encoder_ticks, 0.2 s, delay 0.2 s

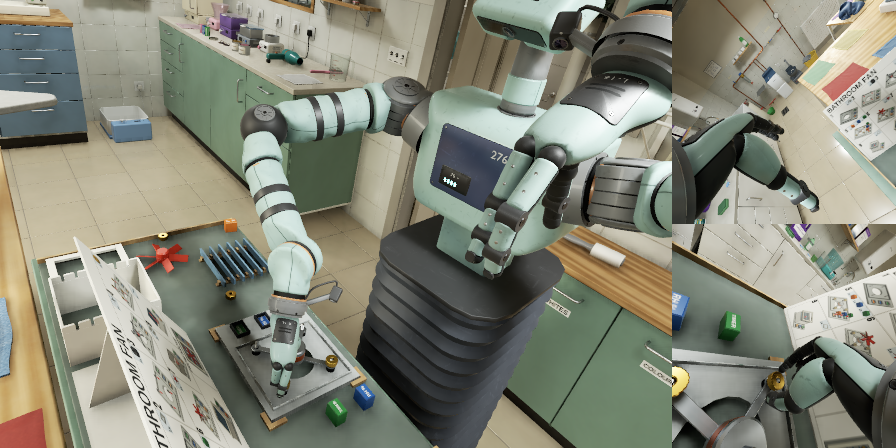R joints 79 38 -98 96 54 -41 69, 474 -15 902, 0 0 -100, 72 69 0, 18, tips 10 19 104, 13 62 105, 6 36 59. L joints 106 74 -62 90 124 -110 76, 510 268 1368, 0 0 -100, -100 0 0, 81, tips 13 10 103, 18 -89 104, 3 -90 105. Torso joints 335. Base. Camera 797 367 1512, -62 -60 -51, -75 65 14
2942,2476,928,3139,2659,1586,2833,18,10,19,104,13,62,105,6,36,59,3254,2895,1347,3071,3456,796,2913,81,13,10,103,18,-89,104,3,-90,105,335,0,0,2048

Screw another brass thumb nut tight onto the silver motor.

2961,2487,924,3153,2681,1591,2815,17,12,18,104,13,60,105,6,37,62,3254,2896,1347,3071,3456,796,2913,81,13,10,103,18,-89,104,3,-90,105,335,0,0,2048
